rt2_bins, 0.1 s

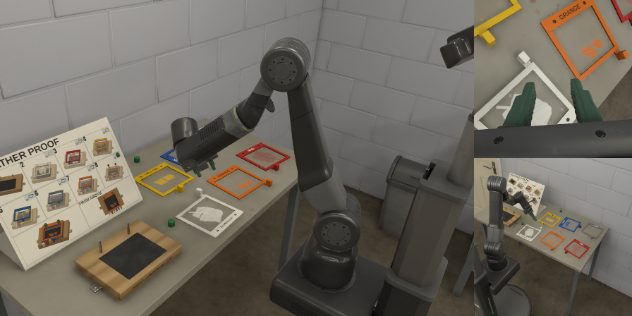R 519 -22 143, 10 -55 -83, -56 -72 41, 40. Base. Camera -179 876 863, 47 -72 -51, -82 -57 6

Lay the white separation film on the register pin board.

0 131 126 124 135 121 109 161 128 128 128
